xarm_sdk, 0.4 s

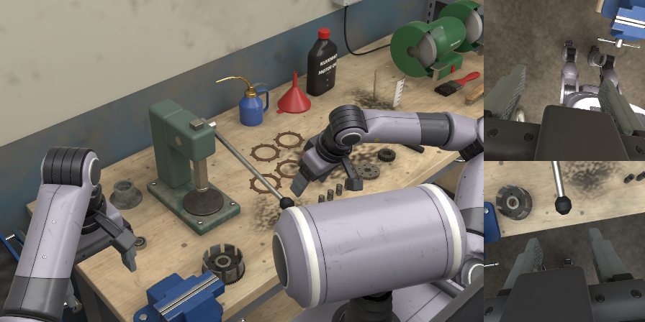R 422 -259 259, 43 0 -90, 0 -100 0, 62. L 376 251 376, 0 0 -100, 0 -100 0, 94. Camera -240 466 1049, 62 -51 -60, -65 -76 -3
right.set_servo_cartesian([422.4, -259.0, 259.2, -179.9, -25.2, -0.1])
right.set_gripper_position(561)
left.set_servo_cartesian([375.9, 251.3, 375.5, 179.8, 0.0, 0.0])
left.set_gripper_position(850)

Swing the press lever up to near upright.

right.set_servo_cartesian([452.5, -260.5, 208.4, -180.0, -39.8, -0.1])
